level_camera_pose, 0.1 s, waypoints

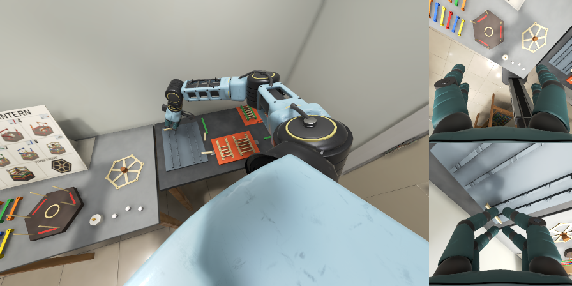R -206 551 468, -29 95 7, -19 1 -98, 6, tips 18 -11 131, 19 11 131, -19 11 131, -19 -11 131. L -520 249 77, 0 100 0, 69 0 73, 112, tips 19 66 131, 19 -66 131, -19 -66 131, -19 66 131. Base. Head -47 57. Camera 1429, 0 84 55, 100 0 0
R448638367471595507481501402006t500500500i500500500m500500500r500500500 L370562269500600500569500573112t500500500i500500500m500500500r500500500 B500500500 E500500

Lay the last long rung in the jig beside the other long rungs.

R438640370470595495519500402006 E505500
